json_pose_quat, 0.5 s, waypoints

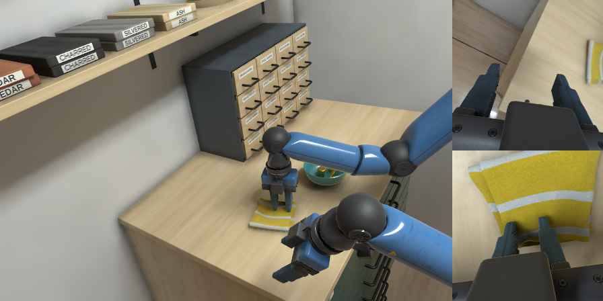R 608 -355 924, 0 0 -100, 88 -47 0, 29. L 680 -57 1048, 47 -44 -77, -49 -85 19, 70. Camera 790 439 1633, -5 -85 -52, -98 15 -15
{"right": {"position": [0.608, -0.355, 0.924], "rotation": [0.002, -0.856, -0.517, -0.002], "gripper": 0.029}, "left": {"position": [0.680, -0.057, 1.048], "rotation": [0.171, 0.915, -0.212, 0.297], "gripper": 0.070}}

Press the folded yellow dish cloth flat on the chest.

{"right": {"position": [0.605, -0.361, 0.912]}, "left": {"position": [0.681, -0.057, 1.048]}}
